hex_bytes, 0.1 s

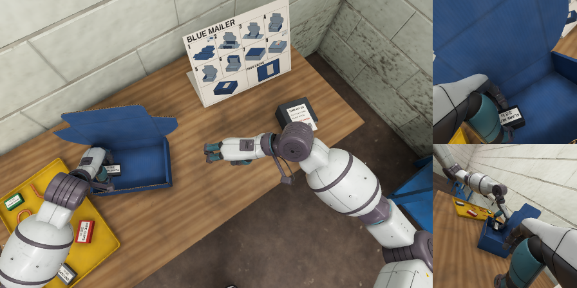R 18 805 229, -34 94 4, -93 -34 9, 59, tips 21 18 153, 30 98 154, 6 98 154. L -390 907 227, 0 100 0, 15 0 -99, 40, tips 21 -25 153, 30 -86 154, 6 -86 155. Base. Camera 978, 0 94 33, 100 0 0

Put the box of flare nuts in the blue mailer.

80080080080080080080F80080080080080080080080080080F7FE873800800800CA1800800800800800800800800800800800800
